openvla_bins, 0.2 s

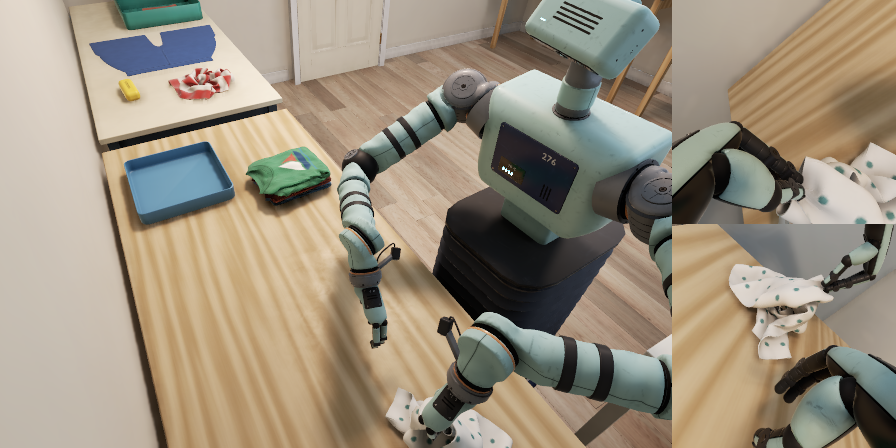R 80 223 884, -1 72 70, 20 68 -70, 36, tips 12 15 104, 17 64 105, 4 64 105. L 166 324 696, 16 58 80, 71 -63 31, 0, tips 14 -34 105, 18 -44 106, 3 -38 104. Base. Camera 851, 1 -72 -69

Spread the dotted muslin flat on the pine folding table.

128 128 128 128 128 128 115 128 128 128 128 128 128 128 128 128 135 120 118 116 129 145 1 128 128 128 128 128 128 128 128 128 128 128 128
